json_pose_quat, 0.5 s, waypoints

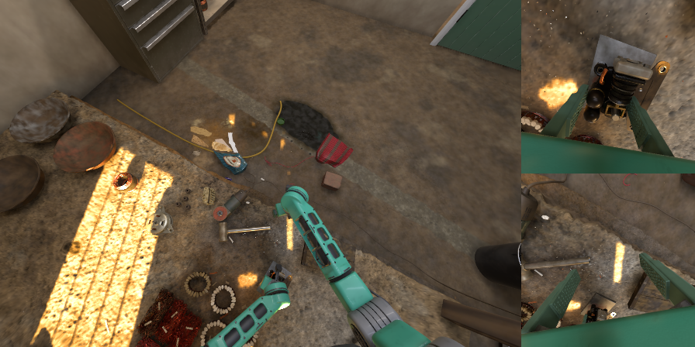R 367 -167 187, 0 0 -100, 0 -100 0, 104. L 79 -26 65, 0 0 -100, -70 -72 -1, 64. Camera 254 -14 1067, 35 -9 -93, -25 -97 0
{"right": {"position": [0.367, -0.167, 0.187], "rotation": [0.001, 1.000, 0.000, 0.000], "gripper": 0.104}, "left": {"position": [0.079, -0.026, 0.065], "rotation": [0.003, -0.927, 0.376, -0.001], "gripper": 0.064}}

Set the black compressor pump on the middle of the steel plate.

{"right": {"rotation": [0.000, 1.000, 0.000, 0.000]}, "left": {"position": [0.079, -0.027, 0.050], "rotation": [-0.001, -0.929, 0.371, -0.002], "gripper": 0.025}}
